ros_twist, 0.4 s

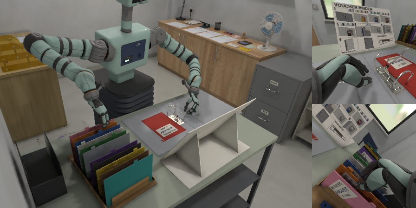R 411 -447 973, 0 0 -100, 99 -12 1, 14, tips 13 26 104, 18 53 105, 3 52 105. L 486 68 838, -12 -70 -70, -99 17 0, 13, tips 13 -26 105, 18 -52 105, 4 -53 105. Base. Camera 1146 -902 1601, -58 62 -53, 72 70 3

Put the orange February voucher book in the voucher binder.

right_twist: {linear: {x: 0.002, y: 0.001, z: -0.016}, angular: {x: 0.00, y: 0.00, z: 0.00}}
right_gripper: {position: 0.011}
right_thumb: {thumb_x: 0.000, thumb_y: 0.007, thumb_z: 0.000}
right_index: {index_x: 0.000, index_y: -0.005, index_z: 0.000}
right_middle: {middle_x: 0.000, middle_y: -0.008, middle_z: 0.000}
left_twist: {linear: {x: -0.001, y: 0.000, z: 0.000}, angular: {x: 0.00, y: 0.00, z: 0.00}}
left_gripper: {position: 0.014}
left_thumb: {thumb_x: 0.000, thumb_y: 0.000, thumb_z: 0.000}
left_index: {index_x: 0.000, index_y: 0.000, index_z: 0.000}
left_middle: {middle_x: 0.000, middle_y: 0.000, middle_z: 0.000}
cmd_vel: {linear: {x: 0.000, y: 0.000}, angular: {z: 0.000}}
